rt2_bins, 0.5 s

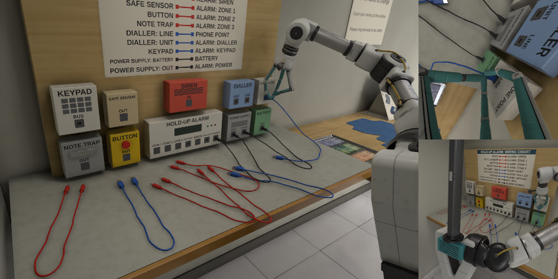R 695 -308 199, 33 -5 -94, 93 -13 33, 14, tips 0 -19 167, 6 -8 196, -7 -9 196. Base. Camera -26 717 495, 67 -63 -39, -67 -74 5

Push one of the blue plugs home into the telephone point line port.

0 131 126 129 128 128 128 249 128 128 128 134 127 130 127 129 128 128 128 128
